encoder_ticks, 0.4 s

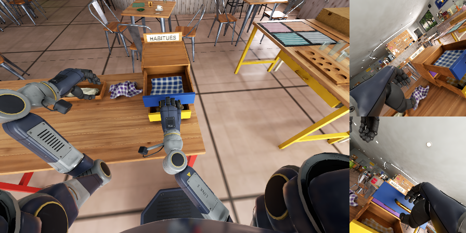R joints 29 -16 -70 111 -94 -37 72, 462 -3 225, 85 0 -53, 53 0 85, 36, tips 15 21 125, 21 73 126, 4 72 126, -13 73 122, -28 75 109. L joints 22 34 8 119 42 -97 -23, 502 261 324, 46 -17 -87, -82 30 -50, 40, tips 15 -19 124, 21 -74 125, 4 -74 125, -12 -75 122, -28 -77 109. Torso joints 591. Base. Head -6 54. Camera 105 -6 662, 58 -6 -81, -10 -100 0
2374,1865,1253,3309,975,1625,2868,36,15,21,125,21,73,126,4,72,126,-13,73,122,-28,75,109,2304,2440,2139,3397,2525,943,1783,40,15,-19,124,21,-74,125,4,-74,125,-12,-75,122,-28,-77,109,591,0,0,2048,1984,2667

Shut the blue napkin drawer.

2401,1900,1227,3281,992,1615,2883,36,15,20,125,21,72,126,4,72,126,-13,73,122,-28,75,109,2302,2440,2138,3398,2523,943,1785,41,15,-19,124,21,-74,125,4,-75,125,-12,-74,122,-27,-77,109,591,0,0,2048,1985,2667
